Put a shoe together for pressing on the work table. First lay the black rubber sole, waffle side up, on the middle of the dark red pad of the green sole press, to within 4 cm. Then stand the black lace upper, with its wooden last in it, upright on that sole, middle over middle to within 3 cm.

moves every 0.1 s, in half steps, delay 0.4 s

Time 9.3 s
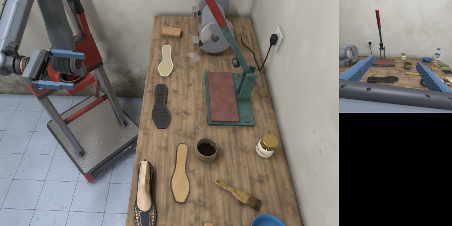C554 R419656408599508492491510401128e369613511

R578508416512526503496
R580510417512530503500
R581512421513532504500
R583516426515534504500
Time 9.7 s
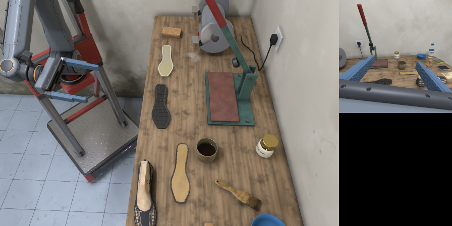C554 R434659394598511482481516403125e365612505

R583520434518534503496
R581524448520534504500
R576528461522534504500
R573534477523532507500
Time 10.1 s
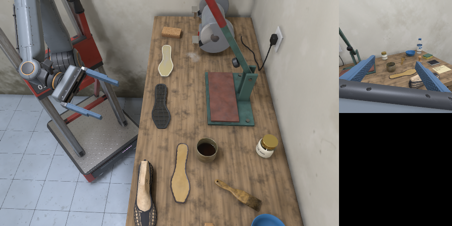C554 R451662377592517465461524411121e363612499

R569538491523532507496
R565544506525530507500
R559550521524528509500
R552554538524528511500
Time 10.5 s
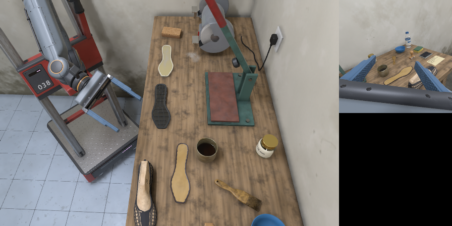C554 R468668367581526447441535427117e363611492

R548556551525526513496
R542558566525526515500
R536564579524524517500
R527562589522522517500
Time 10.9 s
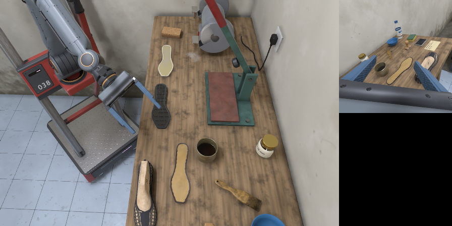C554 R480676368568539438427541445113e367611488

R519560595522520519497
R511552599521518521500
R506550604519518522500
R499546606519516522500
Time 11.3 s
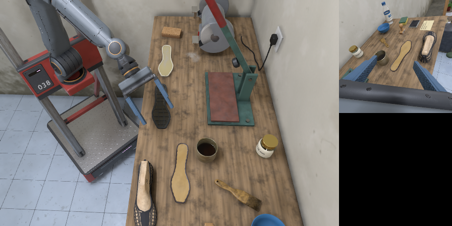C554 R489690384549558435413539470109e371612485

R495542607516514523500
R488538607514512525500
R488536607512510524497
R487532604512508524500
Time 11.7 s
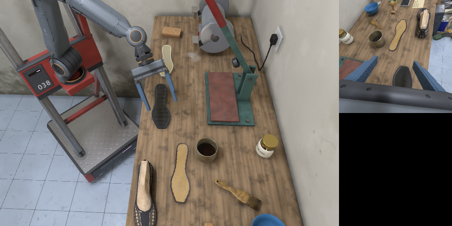C554 R491701405530572438405529488106e376612485

R488528594510506522500
R493522575507506519500
R495516555504504514500
R499510531
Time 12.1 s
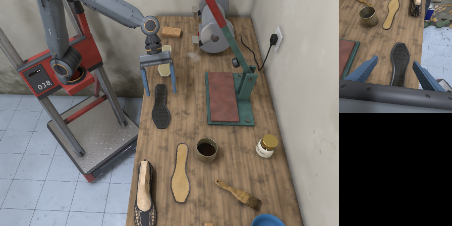C554 R489708427512581443401513498106e382613486

R499502510501500502500
hold
hold
R501502498
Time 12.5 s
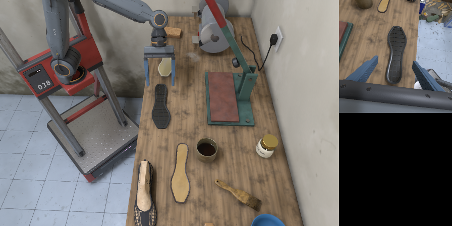C554 R487712442500584445400501502103e388614488

R498510491
R497522480502502501493
R495538467
R495548459500502500481
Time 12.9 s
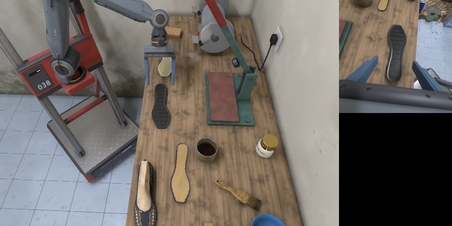C554 R487712443499584446400500502103e389614488

R494550461
R498548470500500500476
R499540481
R499530489
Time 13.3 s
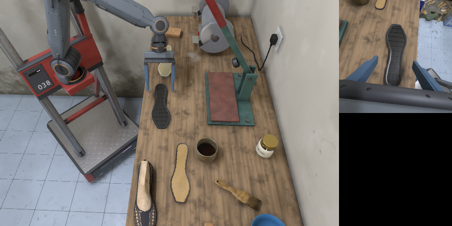C554 R487717439498584447400500503103e391615487

R499514496
R501504498
hold
R500500500
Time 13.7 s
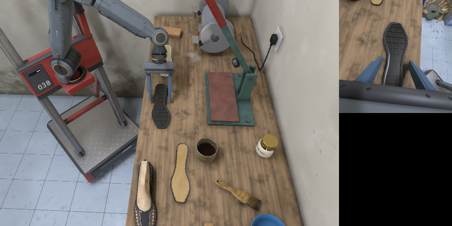C554 R486728432498585447400500503079e395616485

R500500500500500500460
R500500500500500500460
R500500500500500500460
hold
R500500500500500500470
hold
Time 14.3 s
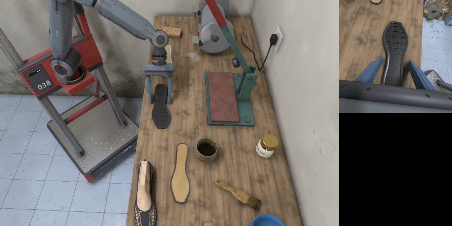C554 R486729432498584446400500503079e396616485

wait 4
R500482500
R500464500
R506444500
R513438499
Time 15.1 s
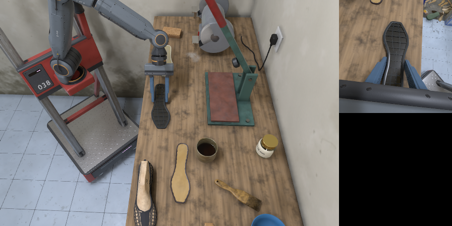C554 R486729432498584446400500503053e396616485

R516444501
R516462501498500499500
R511482499
hold
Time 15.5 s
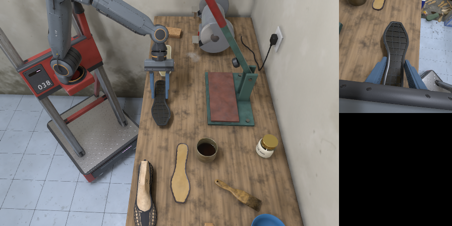C554 R486723432498585447400500503053e394616485

hold
hold
R515500504
R535500508
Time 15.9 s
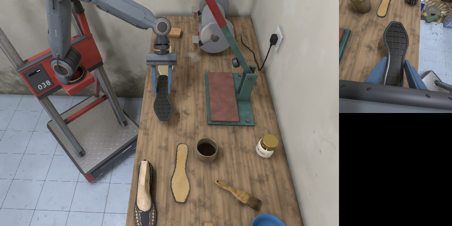C554 R490714432498584446400500503053e393615486

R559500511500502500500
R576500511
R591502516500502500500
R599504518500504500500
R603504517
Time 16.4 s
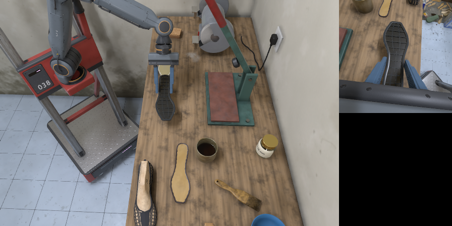C554 R493714432498584446400500503053e396616485

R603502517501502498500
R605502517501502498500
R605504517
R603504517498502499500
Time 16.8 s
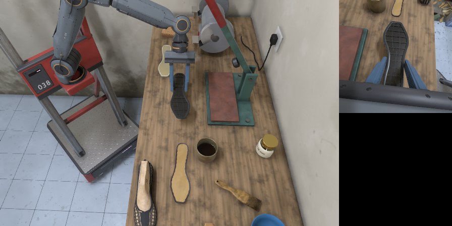C554 R511714435496584447400499506053e413623485

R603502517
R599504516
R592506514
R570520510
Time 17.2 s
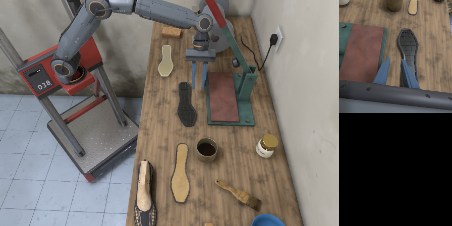C554 R533715439495585447400499508032e432636485

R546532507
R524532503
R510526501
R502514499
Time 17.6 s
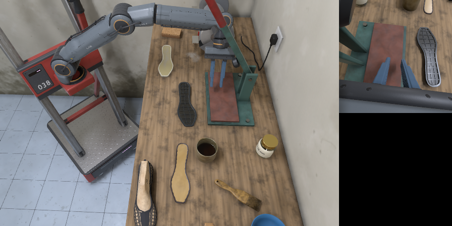C554 R551716442495585447400499509032e452658486

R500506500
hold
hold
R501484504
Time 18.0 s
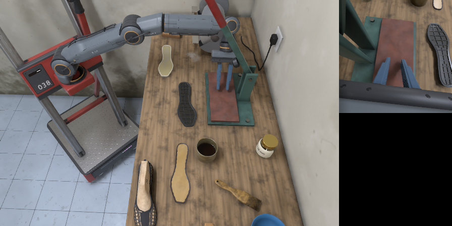C554 R560722444495584446400499508032e458668486

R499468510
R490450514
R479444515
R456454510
